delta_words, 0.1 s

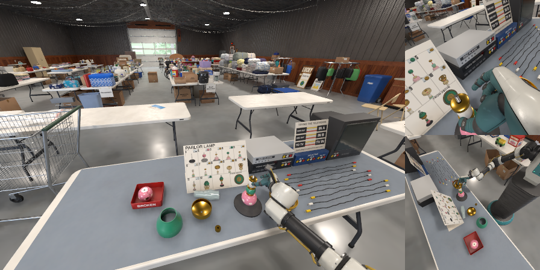R 285 574 583, -47 66 59, 77 -2 64, 39, tips 15 10 124, 15 84 126, 7 44 68, -10 41 59, -22 40 54. Base. Camera 1530, 0 47 88, 100 0 0

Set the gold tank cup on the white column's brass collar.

R up 41 near 5 ccw 7 tipright 4 close 1t500500500i500500500m500500505r500500504l501499503 B500500500
